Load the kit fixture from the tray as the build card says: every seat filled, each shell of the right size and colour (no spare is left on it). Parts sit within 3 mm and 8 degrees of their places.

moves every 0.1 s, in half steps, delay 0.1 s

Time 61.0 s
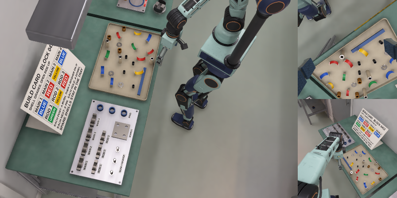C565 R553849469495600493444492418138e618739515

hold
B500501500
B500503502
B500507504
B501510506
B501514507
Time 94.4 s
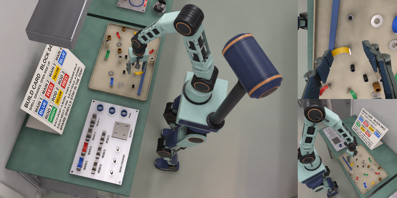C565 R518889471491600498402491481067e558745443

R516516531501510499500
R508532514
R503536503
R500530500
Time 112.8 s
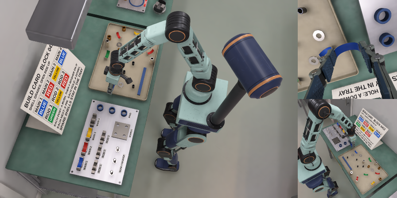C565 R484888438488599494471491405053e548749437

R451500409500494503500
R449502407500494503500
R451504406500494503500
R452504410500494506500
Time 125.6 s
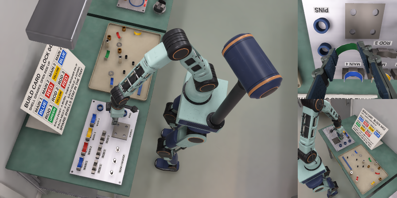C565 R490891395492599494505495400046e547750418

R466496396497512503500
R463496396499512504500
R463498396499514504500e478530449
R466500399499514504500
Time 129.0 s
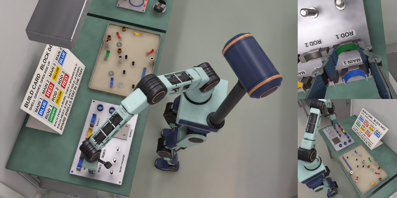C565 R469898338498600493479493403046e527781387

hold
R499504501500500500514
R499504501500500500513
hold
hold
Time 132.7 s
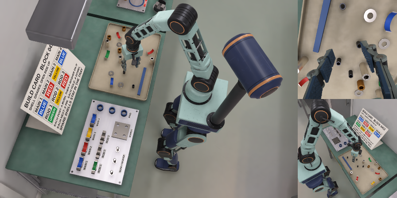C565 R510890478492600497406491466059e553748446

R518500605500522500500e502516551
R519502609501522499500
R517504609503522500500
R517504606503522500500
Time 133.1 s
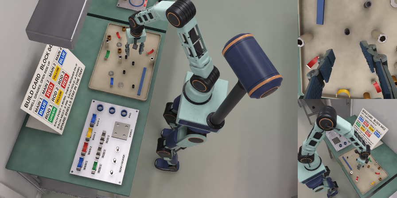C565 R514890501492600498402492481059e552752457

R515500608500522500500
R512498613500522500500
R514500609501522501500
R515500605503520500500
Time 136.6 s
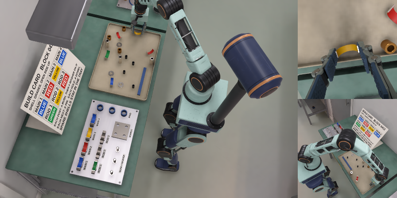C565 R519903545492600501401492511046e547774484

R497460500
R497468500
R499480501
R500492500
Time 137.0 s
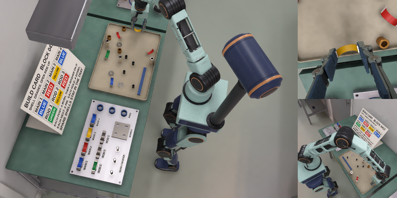C565 R518895545492600501401492511046e548770482

hold
hold
R500490500
R500482497500498500500
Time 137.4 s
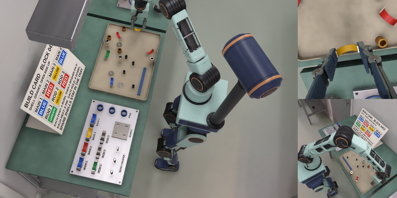C565 R518894545492600501401492511046e548770481

R499482484500496500500
R498486469500492503500
R492494443500488503500
R491500419500482500500
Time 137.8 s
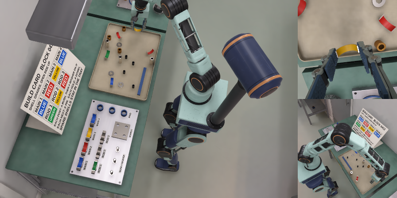C565 R518890540491600501401491507046e549766478

R489500402500480500500
R490496392500478503500
R490496392500476503500
R489500391499476501500
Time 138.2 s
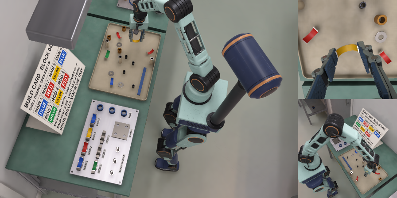C565 R516890519489599500401489491046e552757468

R485502389500476500500
R483504388500474500500
R482500389499476501500
R482498389499476501500
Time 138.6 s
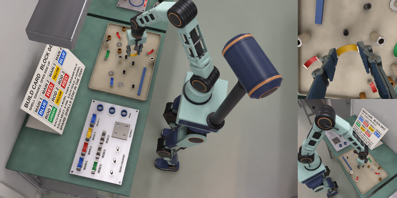C565 R513891494489599499404489473046e554751456

R481500385500476503500
R478502385501476501500
R476502386501476501500
R476502386500476503500
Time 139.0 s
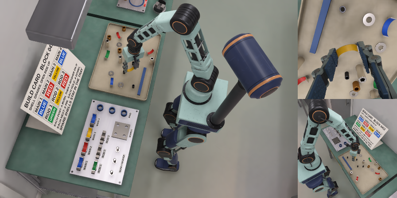C565 R508891470488599498411488456046e555747445

R479502389499476501500
R479500395500476503500
R475496396501476501500
R471494398501476501500
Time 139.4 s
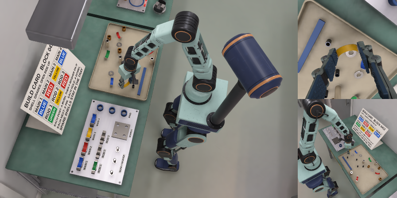C565 R503891446486599497421487440046e555745435

R468496395501476501500
R468500389500476503500
R471502392500476503500
R468502395500476503500
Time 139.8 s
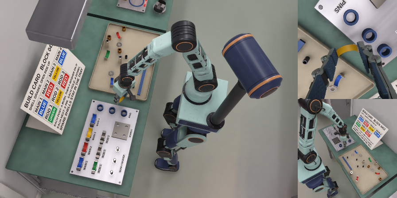C565 R497890423486599496433487427046e553746425

R466500393501474501500
R465500389501474501500
R466502391503476503500
R465504395503476503500e478522457
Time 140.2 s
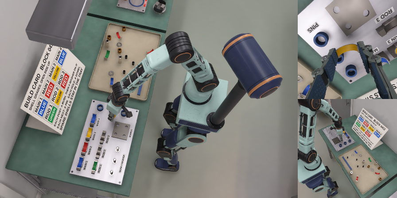C565 R489890399486599495448488415046e549749415

R464504393503476503500e475526460
R462502392501476501500e475528454
R462500392500476503500e478530452
R462500395501476504500e478532454
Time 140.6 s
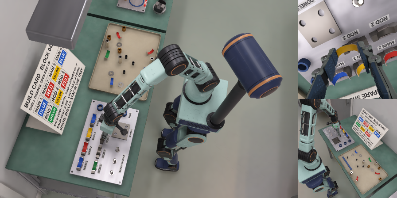C565 R482891376486599495464490407046e544755405

R465498409503480503500
R470498429501484501500
R478506454499488501500
R486514477499494501500
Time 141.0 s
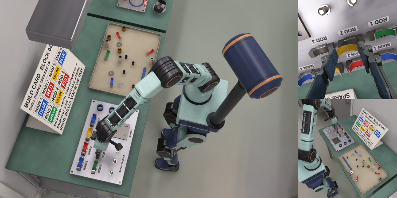C565 R475891358485599495477491403046e539762396

R496516493
R503516500
R503512503
hold
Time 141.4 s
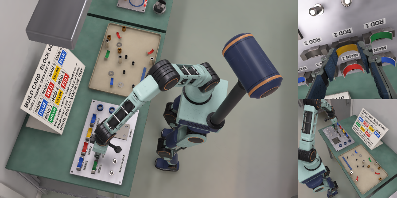C565 R474895357485599494479491403046e537765394

hold
R500500500501500501500
hold
R500500500
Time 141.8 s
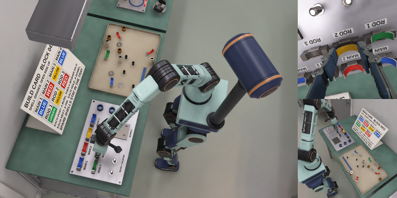C565 R474895357485599495479491403046e537765393

hold
R500506503500498500500
R500510503
R500510503
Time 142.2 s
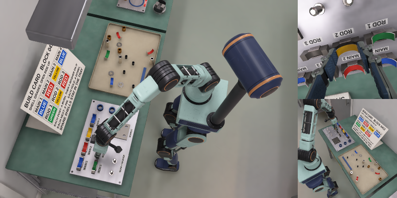C565 R474896357485599495480491402046e537765393

R500508503
R504504501
R506502500
R504500499
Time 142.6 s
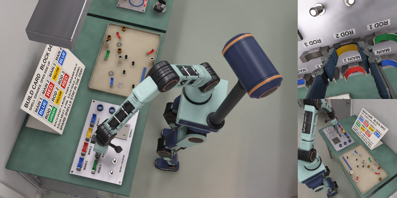C565 R474897357484599495480491402046e536766393

R503500500500500497500
R500500500497500489500
R496502501496500482500
R494504503496500482500
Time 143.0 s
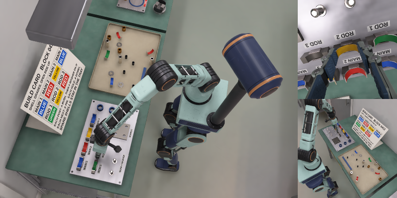C565 R475897357490599494479492403046e535766394

R494506500497500489500
R496504501499500493500
hold
hold
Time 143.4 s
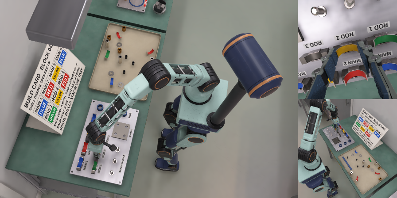C565 R474898357499600492478492403046e529771397

R499500501500500503515
R499500501501500501513
hold
hold
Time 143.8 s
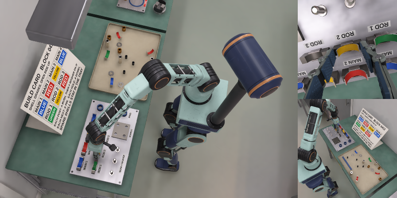C565 R474898358498600492478492403059e530770397

hold
hold
R499486499
R499472499
R501458507
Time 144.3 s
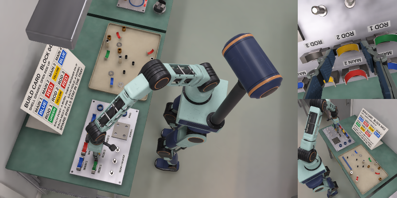C565 R474897358498600492479492403059e530770397

R507454518500498500500
R506462541500494500500
R505476565500492500500
R506488586499490499500
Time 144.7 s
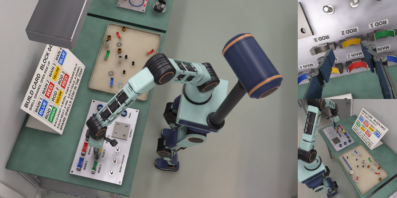C565 R474888362498600492481492402059e534764401

R508494598499488499500
R510496605500488500500
R511498606501488499500
R514502606501488499500
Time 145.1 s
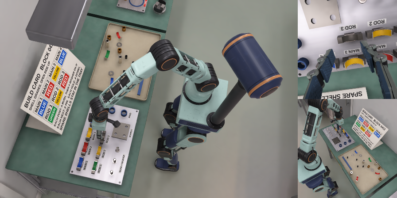C565 R476886382498600491489491401059e537758413

R515504608501488499500
R514504612501486499500
R511502609500486500500
R511502609500488500500
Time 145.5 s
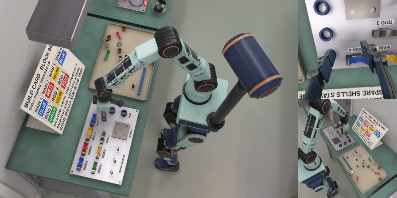C565 R479886406500600491498491400059e540754425

R512502608501488499500
R510502610503488500500
R508500615503488500500
R507498613500488500500
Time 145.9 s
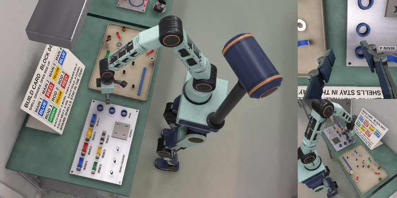C565 R482887429501600491508491401059e542752436

R507496608500486500500
R508500606501486499500
R511502612501488499500
R514504612500488500500
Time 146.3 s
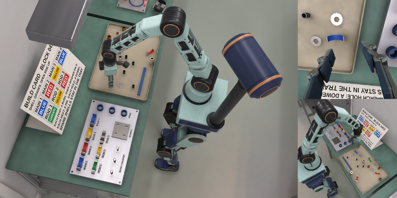C565 R484886453502600491518491402059e545753447

R515500613501488501500
R514500609503488500500
R511500609503488500500
R510502608500488500500
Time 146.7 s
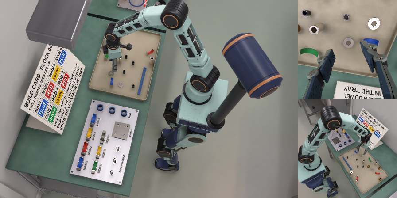C565 R487887478502600492527491404059e547755459

R511502609500488500500
R511500606501486501500
R510498608503486500500
R511500609503488500500
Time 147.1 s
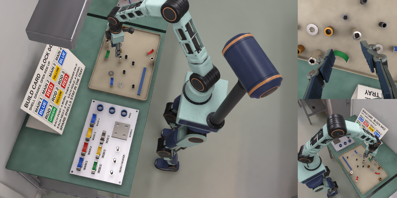C565 R490887501503600491536491407059e549760470

R510504608500488500500
R508504603500488500500
R506504595501490501500
R507508576503492500500
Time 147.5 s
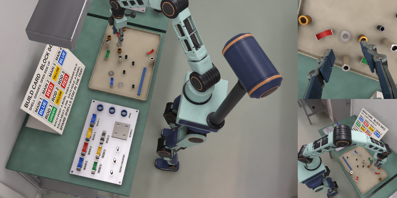C565 R492887524504600491545491411059e550768482

R508516551503494500500
R505532528
R504544513
R501540504
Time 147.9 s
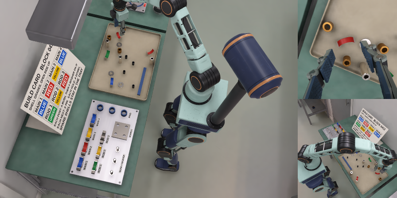C565 R493891537504600492549491413059e550776488

R501532499
R500516497
R501504499500498500500
hold
